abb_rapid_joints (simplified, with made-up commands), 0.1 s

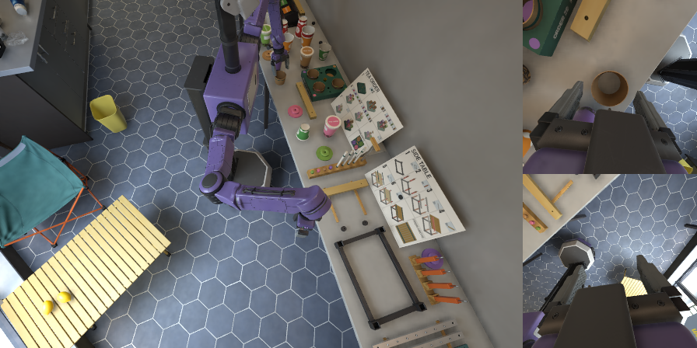R joints 169 81 33 82 -22 -149 58, 411 -573 432, 0 0 -100, 0 -100 0, 94. L joints 170 46 -65 127 26 -17 -134, 217 489 98, 19 -18 -97, -70 -72 0, 94. Torso joints 834. Base. Camera 306 -788 1264, -7 40 -91, 99 17 0
T_ROB_R: MoveAbsJ [169.0,80.6,33.4,82.4,-22.5,-148.7,58.2], v10, fine, tool0;
T_ROB_R: g_MoveTo 94.0;
T_ROB_L: MoveAbsJ [169.9,46.3,-65.0,126.7,25.9,-16.6,-134.0], v10, fine, tool0;
T_ROB_L: g_MoveTo 93.8;
Set_torso [833.6];
Set_base [0.0,0.0,0.0];

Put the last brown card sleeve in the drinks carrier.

T_ROB_R: MoveAbsJ [168.9,80.5,33.4,82.3,-22.6,-148.6,58.1], v10, fine, tool0;
T_ROB_L: MoveAbsJ [169.5,46.1,-65.3,126.9,27.7,-16.9,-136.7], v30, fine, tool0;
Set_base [0.1,0.0,0.0];
